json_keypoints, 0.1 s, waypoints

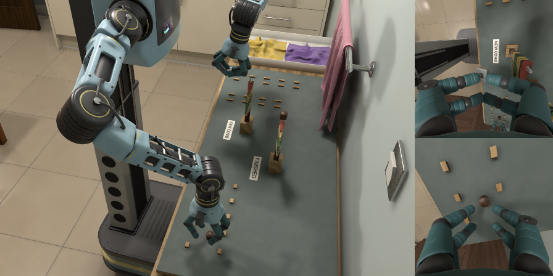R 357 -426 63, 0 0 -100, 98 -18 0, 28, tips 18 -22 131, 19 22 131, -19 22 131, -19 -22 131. L 290 53 247, -19 -2 -98, 98 -1 -19, 7, tips 19 10 108, 19 -13 109, -19 -6 109, -19 5 109. Base. Camera 527 -1064 976, -20 73 -66, 96 27 2
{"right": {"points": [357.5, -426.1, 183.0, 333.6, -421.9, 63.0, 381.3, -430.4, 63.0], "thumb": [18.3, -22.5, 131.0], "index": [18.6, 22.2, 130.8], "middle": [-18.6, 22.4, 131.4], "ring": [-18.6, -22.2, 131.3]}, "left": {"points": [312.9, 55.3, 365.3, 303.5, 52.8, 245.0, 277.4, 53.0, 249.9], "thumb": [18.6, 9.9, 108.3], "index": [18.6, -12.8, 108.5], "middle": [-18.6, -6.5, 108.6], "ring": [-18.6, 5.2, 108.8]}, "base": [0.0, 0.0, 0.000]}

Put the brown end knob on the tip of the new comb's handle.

{"right": {"points": [358.0, -425.6, 182.9, 334.0, -421.4, 63.0, 381.7, -430.0, 62.9], "index": [18.6, 22.3, 130.8], "middle": [-18.6, 22.5, 131.4], "ring": [-18.6, -22.3, 131.2]}, "left": {"points": [331.5, 55.3, 374.7, 316.0, 52.2, 255.3, 296.5, 52.3, 259.6], "thumb": [18.6, 8.9, 107.8], "index": [18.6, -10.0, 106.9], "middle": [-18.6, -2.7, 105.9], "ring": [-18.6, 0.5, 105.7]}, "base": [0.6, 0.1, -0.001]}
